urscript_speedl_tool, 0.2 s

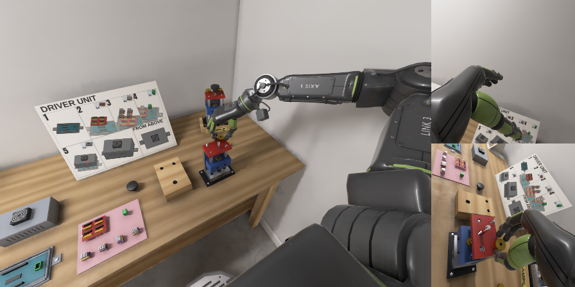R 19 403 437, -11 99 1, -99 -11 6, 23, tips 15 27 124, 25 65 126, 6 66 125, -10 43 56, -22 41 51. L -350 -26 157, 25 41 88, 83 37 -41, 96, tips 15 12 123, 21 -106 124, 4 -106 125, -13 -107 122, -28 -104 102. Base. Head -29 45. Camera 582, 0 71 71, 100 0 0

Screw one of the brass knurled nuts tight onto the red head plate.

speedl(in_tool([-0.004, 0.002, -0.022, 0.02, 0.16, -1.43]), a=5) # right
rq_move(172) # right
set_thumb([0.000, -0.010, 0.000]) # right
set_index([-0.003, 0.017, 0.000]) # right
set_middle([0.000, 0.002, -0.001]) # right
set_ring([0.001, -0.006, 0.016]) # right
set_little([-0.003, -0.006, 0.023]) # right
speedl(in_tool([0.001, 0.000, 0.004, 0.00, 0.00, 0.00]), a=5) # left
rq_move(0) # left
set_thumb([0.000, 0.000, 0.000]) # left
set_index([0.000, 0.000, 0.000]) # left
set_middle([0.000, 0.000, 0.000]) # left
set_ring([0.000, 0.000, 0.000]) # left
set_little([0.000, 0.000, 0.000]) # left
set_base([0.000, 0.000, 0.00])
set_head([0.00, 0.00])
